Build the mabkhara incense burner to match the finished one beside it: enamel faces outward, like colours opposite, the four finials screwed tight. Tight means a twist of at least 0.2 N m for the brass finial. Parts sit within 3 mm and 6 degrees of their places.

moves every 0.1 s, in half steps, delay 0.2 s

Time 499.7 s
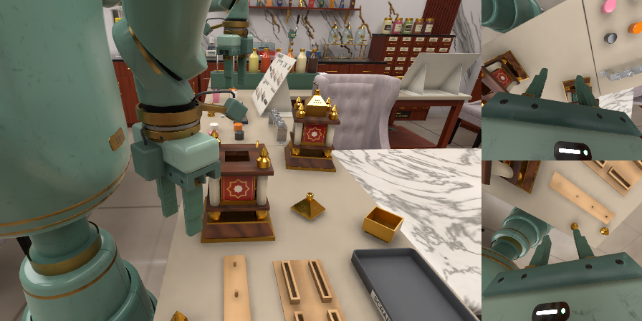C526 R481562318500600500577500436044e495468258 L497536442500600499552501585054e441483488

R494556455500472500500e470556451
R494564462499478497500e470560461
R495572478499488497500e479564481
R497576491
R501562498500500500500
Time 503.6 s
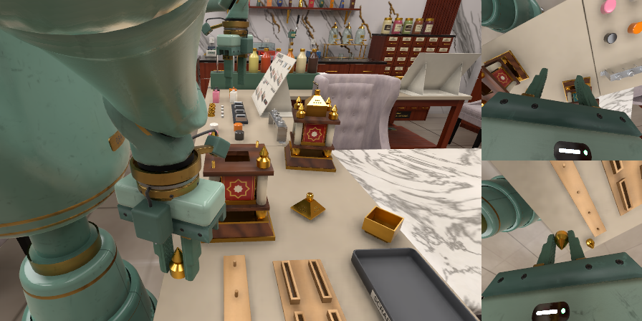C526 R483567313500600501596500473025e491475251 L497536442500600499552501586054e441483488

R514458538500466500500
R512458537500466500500e515458539
R514458538500466500500
R514458540500466500500
R513458542500468500500
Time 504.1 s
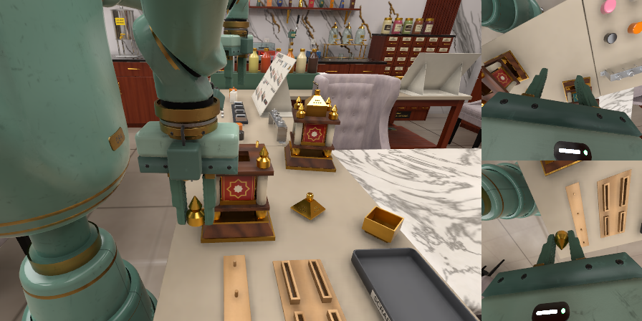C526 R487555323500600500600500506025e496464261 L497536442500600499552501585054e441482488

R514456540500468500500
R515458539500466500500
R515462539500466500500
R515470539500468500500
R516476541501466498500
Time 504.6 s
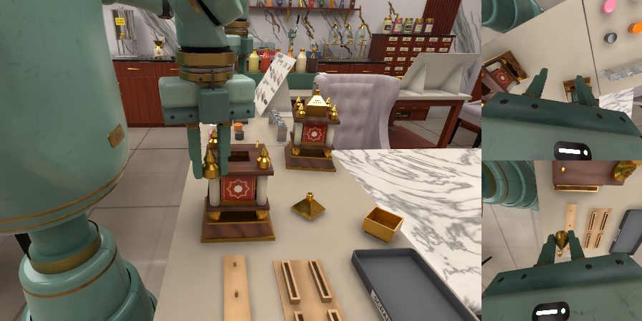C526 R491544334500600500593500537025e498455271 L497536442500600499552501585054e441482488

R516486544502466501500
R517494547502466501500
R516498549501466498500
R515498546501468498500
R515496546500468500500
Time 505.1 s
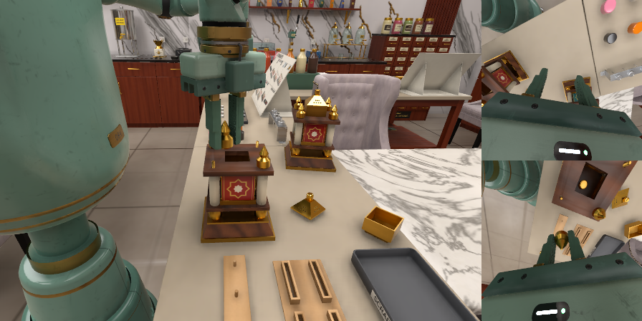C526 R496540347500600500576500565025e500453283 L497536442500600499552501585054e441482488

R515496546500466500500
R517498547501466498500
R519500548501468498500
R517500547500468500500
R518500545500466500500
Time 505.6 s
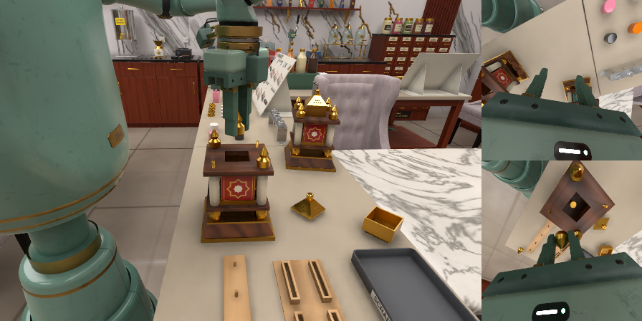C526 R500539360500600500551500586025e501454296 L497536442500600499552501585054e441482488

R516500544501466498500
R515498546501466498500
R517498547500466500500
R518502545500468500500
R520516539501468498500
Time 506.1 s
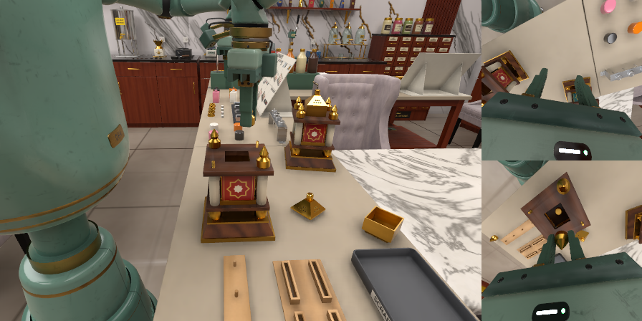C526 R505540373500600500520500598025e500456308 L497536442500600499552501585054e441482488

R519528534503468499500
R514538523503478499500
R507540512501488498500
R502532504
R500520500
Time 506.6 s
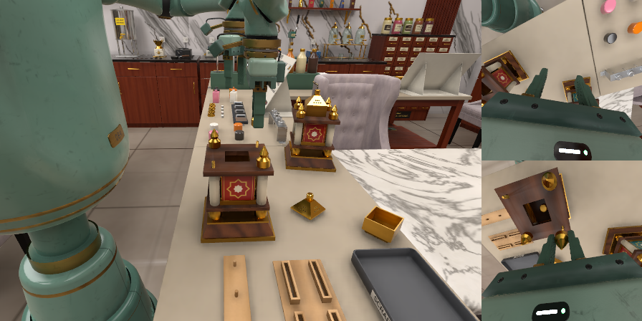C526 R510547382500600500494500600025e499464317 L497536442500600499552501585054e441482488

hold
hold
hold
R498500499
R499502497
R499504497
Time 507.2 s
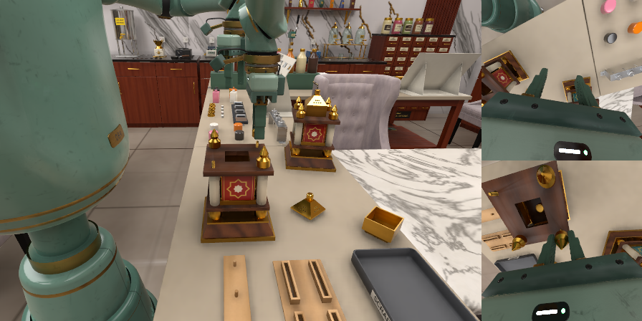C526 R510551382500600500493500600025e499466317 L497536442500600499552501585054e441482488

R498506499
R498506499
R498508499
R498508499
R497510498
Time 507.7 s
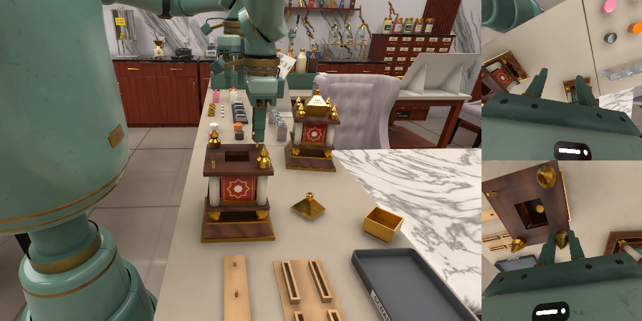C526 R510552382500600500493500600025e499467317 L497536442500600499552501585054e441482488

R497510498
R497508498
R498504496
R498502496
R498498499
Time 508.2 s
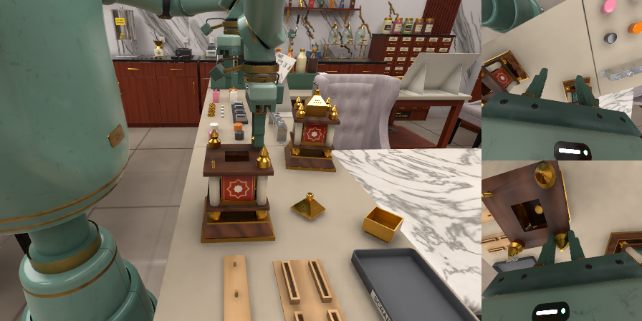C526 R510555382501600501493499600025e499468317 L497536442500600499552501586054e441482488

R498498496
hold
hold
hold
hold
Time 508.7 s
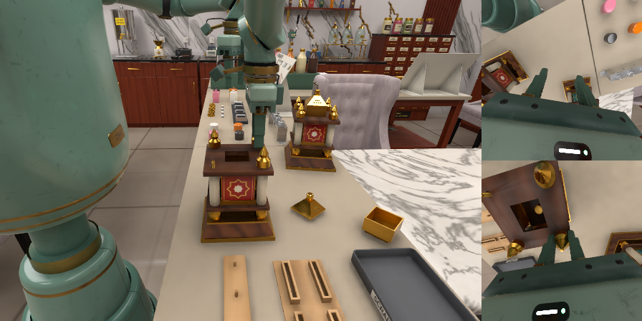C526 R510555382501600501493499600025e499468317 L497536442500600499552501585054e441482488

R499498497
hold
hold
R499498497499500502506
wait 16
R499498497500508500500
R499498497500520500500
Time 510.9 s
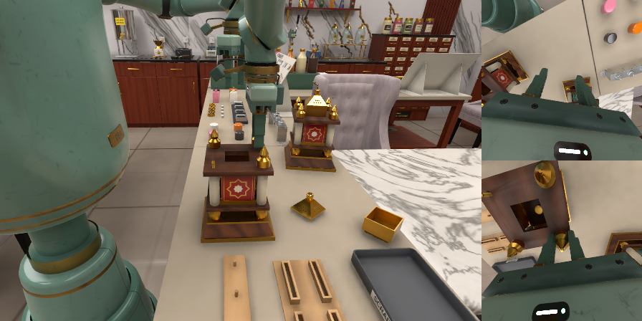C526 R510555382500600500493500600025e499468317 L497536442500600499552501585054e441482488

R501498498500528500500
R501498498500530500500
R501498498500530500500
R499498497500530500500
R499498497500530500500
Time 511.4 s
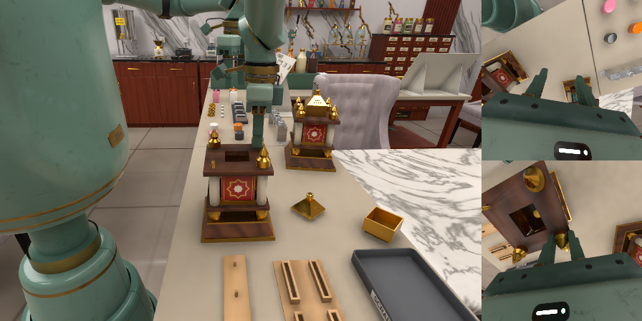C526 R510555382500600500514500599025e499469317 L497536442500600499552501585054e441482488

R499498497500530500500
R499498497500532500500
R499498497500532500500
R499498497500530500500
R499498497500530500500
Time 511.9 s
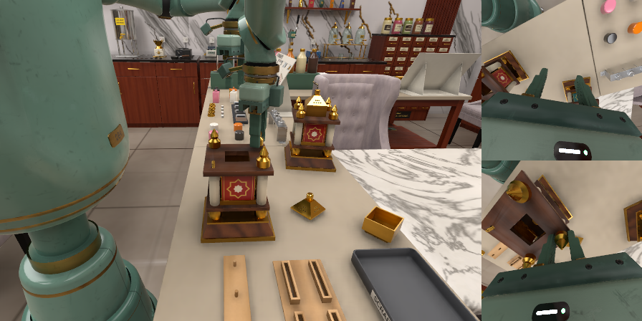C526 R510555382500600500542499591025e499469317 L497536442500600499552501585054e441482488

R499498497500530500500
R501498498500530500500
R501498498500530500500
R499498497500530500500
R499498497500530500500
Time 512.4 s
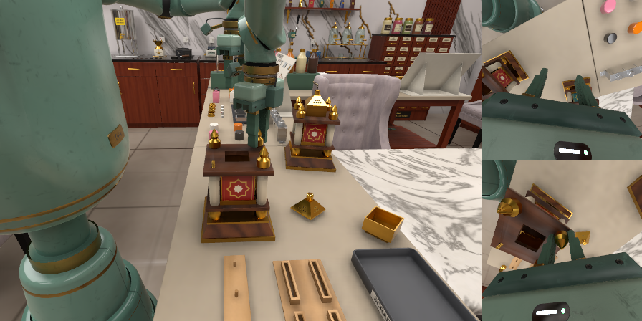C526 R510555382500600500566500575025e499470317 L497536442500600499552501585054e441482488

R499498497500530500500
R499498497500524500500
hold
hold
R499498497500506500500
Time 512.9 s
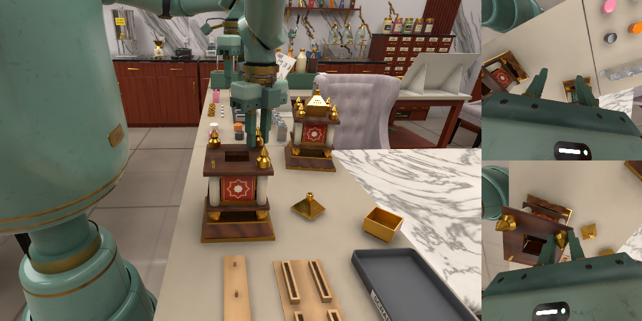C526 R510555382500600500583500556025e499470317 L497536442500600499552501585054e441482488

R499498497500534500500
R499498497500562500500
R499498497500574500500
R499498497500578500500
R499498497500578500500
